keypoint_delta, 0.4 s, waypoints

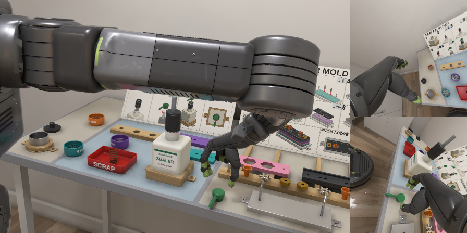R 132 450 768, 0 100 0, -75 0 66, 52, tips 15 13 124, 23 80 125, 6 80 125, -10 40 66, -21 39 59. L -312 45 1026, 0 100 0, -2 0 -100, 96, tips 15 12 123, 21 -106 124, 4 -106 125, -13 -107 122, -28 -104 102. Camera 516, 2 36 93, 100 -5 0

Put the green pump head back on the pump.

R499518500498500504505500498t500500500i500500500m499500500r500501500l500500500 L500500500500500500500500500
